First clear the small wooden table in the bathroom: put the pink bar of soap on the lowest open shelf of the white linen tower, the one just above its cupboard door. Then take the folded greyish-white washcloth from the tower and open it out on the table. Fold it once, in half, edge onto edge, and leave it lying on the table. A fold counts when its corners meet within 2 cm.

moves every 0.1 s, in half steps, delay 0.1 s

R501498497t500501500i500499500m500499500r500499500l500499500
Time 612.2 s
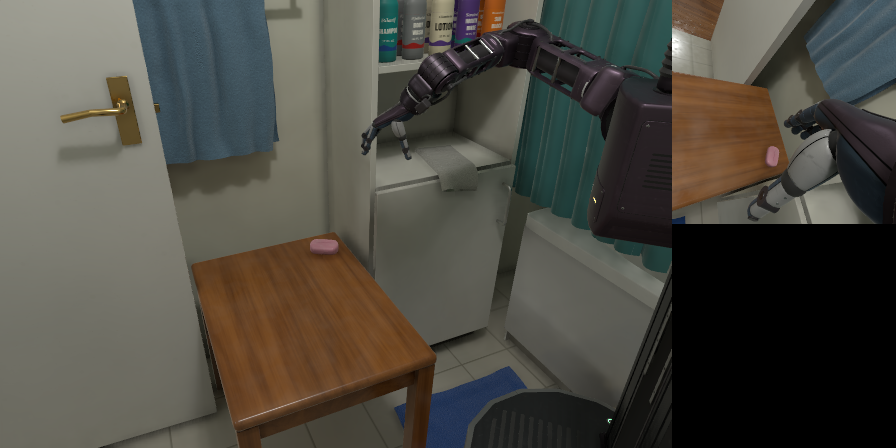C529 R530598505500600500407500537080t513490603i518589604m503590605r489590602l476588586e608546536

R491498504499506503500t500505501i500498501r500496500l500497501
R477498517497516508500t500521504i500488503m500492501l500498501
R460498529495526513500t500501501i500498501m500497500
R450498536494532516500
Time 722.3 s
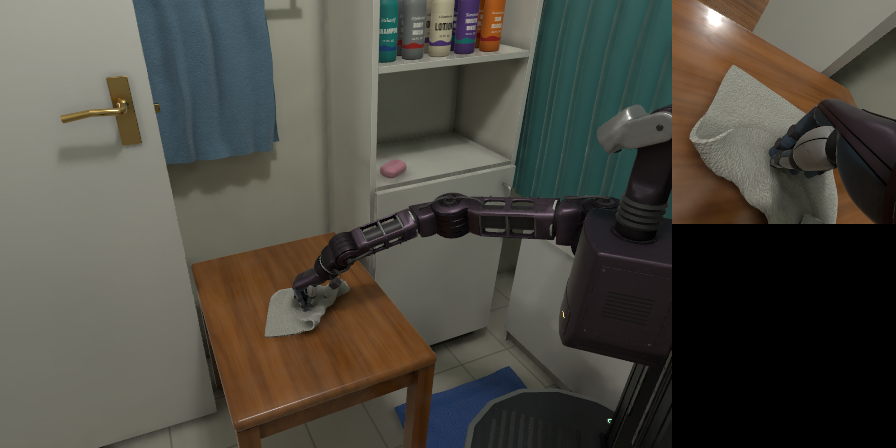C529 R482695492500600500402500519000t512537605i518541605m503540605r489539602l477540592e569635500

hold
hold
R502486499501500502500t503510497i500495498m500499499r500502500l499502500
R502472499501500506500t502496500i501508501m499511501r500508501l497512502
R502466499501500508500t502482501i501519501m499523502r499520501l498522501
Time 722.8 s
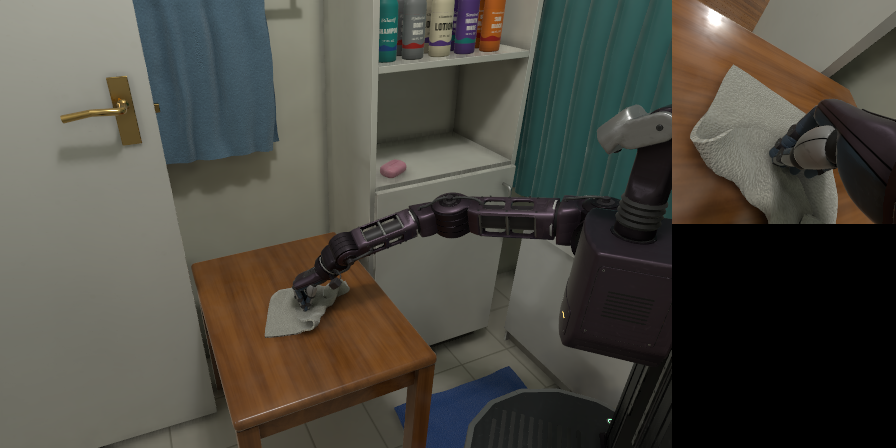C529 R482694492499600500402499519000t511539605i518542605m503540606r489539602l477540592e569634501

R502470499501500506500t501473500i500523500m500526501r500525500l500522500
R501480497i499517499m501515499l502516498
Rm501506498r501509499
Rr501503499l501505499
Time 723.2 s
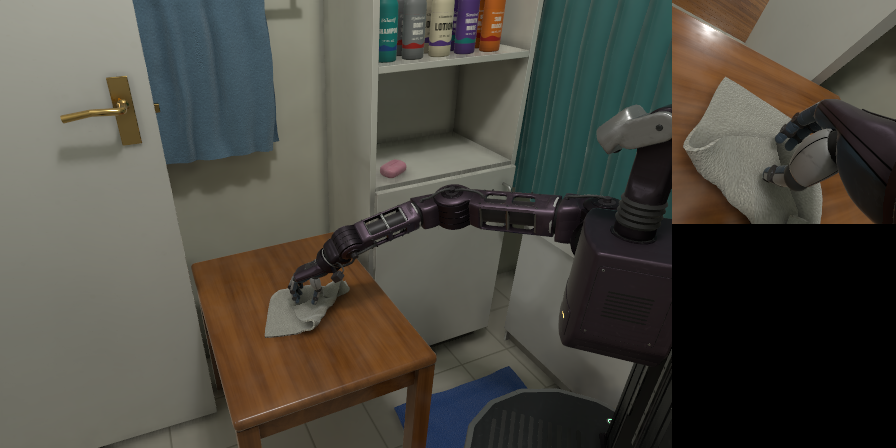C529 R482689492495600501402495519035t513517605i519564606m503565607r489564603l476564593e571631504

hold
Rr500501500
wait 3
R502500499500502500500
R507510497502508499500
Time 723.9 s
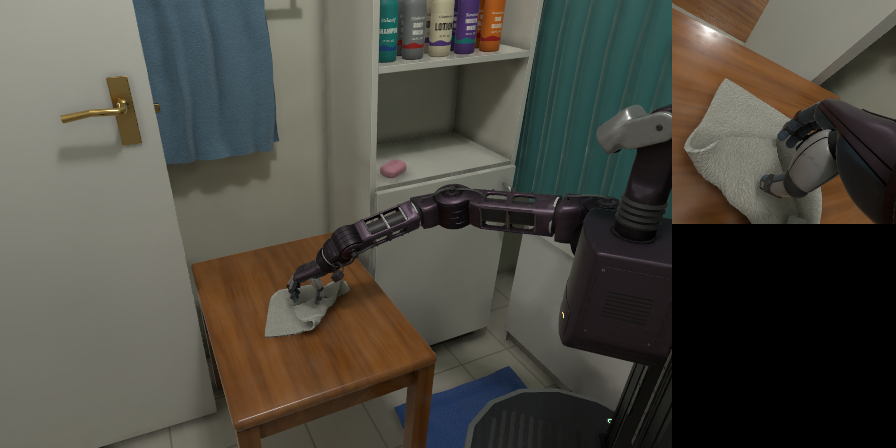C529 R482689492495600500402495519041t513512605i518566605m503566605r490567602l477569592e571631504

R513520494501512497500
R512530492501510497500
R508534494499506498500
R505526496
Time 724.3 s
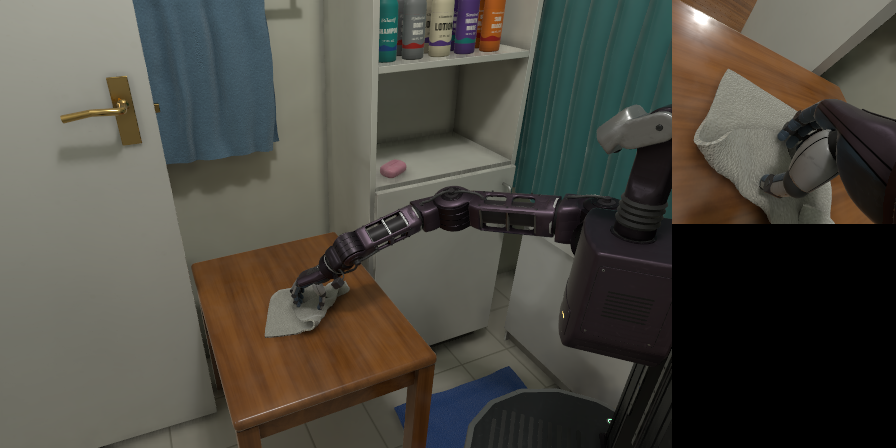C529 R484693491497600501403497525041t513512605i518566605m503566605r490567602l477569592e571632504

R502512499
hold
R502504499t501499500
R502502499
hold
Rt501498500
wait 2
Rt500504500i500495500m500495500r500495500l500495500
hold
